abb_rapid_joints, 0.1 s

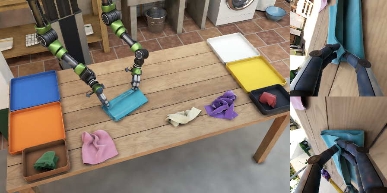R joints -21 -3 64 -131 -28 -33, 567 -101 53, 67 9 -74, -75 12 -65, 0, tips 0 -7 147, 12 5 147, -12 5 148. L joints 6 7 63 29 -74 -42, 559 125 54, 59 -61 -53, -67 0 -75, 0, tips 0 8 147, 12 -4 148, -12 -6 148. Torso joints 802. Base. Camera 1622 -606 1393, -53 41 -74, 62 79 0
T_ROB_R: MoveAbsJ [-20.7,-2.6,64.2,-131.3,-28.2,-33.0], vmax, fine, tool0;
T_ROB_R: g_MoveTo 0.0;
T_ROB_R: Set_thumb [0.0,-6.7,146.9];
T_ROB_R: Set_index [11.5,5.4,147.4];
T_ROB_R: Set_middle [-11.5,5.2,147.9];
T_ROB_L: MoveAbsJ [5.7,7.3,62.8,29.0,-73.7,-41.5], vmax, fine, tool0;
T_ROB_L: g_MoveTo 0.0;
T_ROB_L: Set_thumb [0.0,8.3,146.5];
T_ROB_L: Set_index [11.5,-4.2,148.0];
T_ROB_L: Set_middle [-11.5,-6.2,148.0];
Set_torso [802.4];
Set_base [0.0,0.0,0.0];

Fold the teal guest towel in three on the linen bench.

T_ROB_R: MoveAbsJ [-21.1,-2.7,63.1,-133.2,-29.8,-30.8], vmax, fine, tool0;
T_ROB_R: Set_thumb [0.0,5.5,141.4];
T_ROB_R: Set_index [11.5,-3.1,143.6];
T_ROB_R: Set_middle [-11.5,-4.2,143.6];
T_ROB_L: MoveAbsJ [6.0,6.9,62.5,29.3,-73.2,-42.6], vmax, fine, tool0;
T_ROB_L: Set_thumb [0.0,-3.4,141.3];
T_ROB_L: Set_index [11.5,5.5,143.7];
T_ROB_L: Set_middle [-11.5,2.7,144.2];
Set_base [0.1,0.0,0.0];
